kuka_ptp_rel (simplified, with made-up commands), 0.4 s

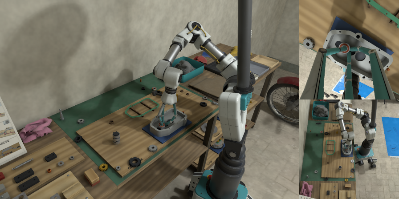R joints 135 9 -107 113 -68 65 19, 384 121 53, 6 8 -99, -24 -97 -10, 8, tips 0 -14 200, 8 4 199, -8 5 199. Torso joints 183. Base. Camera -42 1008 872, 42 -71 -56, -85 -53 3

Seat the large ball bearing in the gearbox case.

GRIP(13.7)
SET_thumb({thumb_x 0.0, thumb_y -7.5, thumb_z 0.5})
SET_index({index_x 4.4, index_y 4.4, index_z 1.1})
SET_middle({middle_x -4.5, middle_y 4.5, middle_z 1.2})
